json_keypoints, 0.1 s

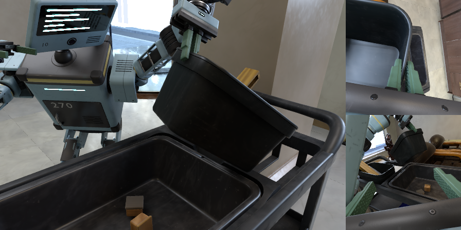R 395 -38 1187, 24 97 -7, 97 -23 10, 110. L 628 497 1241, 66 -14 -74, 33 -83 45, 9. Camera 1268 477 1372, -92 -2 -40, -3 100 3
{"right": {"points": [366.8, -154.0, 1195.8, 332.6, -22.7, 1180.6, 458.4, -52.8, 1194.1]}, "left": {"points": [548.8, 513.8, 1329.6, 632.7, 485.2, 1247.3, 623.0, 509.5, 1234.2]}}

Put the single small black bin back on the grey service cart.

{"right": {"points": [366.4, -154.2, 1195.9, 332.3, -22.9, 1180.8, 458.0, -53.0, 1194.3]}, "left": {"points": [547.1, 544.9, 1309.5, 625.7, 539.1, 1218.5, 616.8, 555.8, 1212.0]}}
